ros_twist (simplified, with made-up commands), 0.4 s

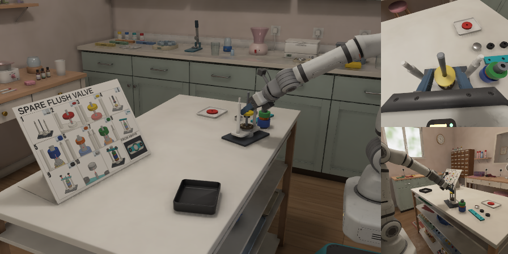R 574 -10 119, 68 -29 -67, -39 -92 0, 49. Base. Camera 261 1426 597, 34 -87 -35, -93 -36 0

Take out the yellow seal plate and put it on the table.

twist: {linear: {x: 0.001, y: -0.003, z: 0.061}, angular: {x: 0.00, y: 0.00, z: 0.00}}
gripper: {position: 0.039}
cmd_vel: {linear: {x: 0.000, y: 0.000}, angular: {z: 0.000}}
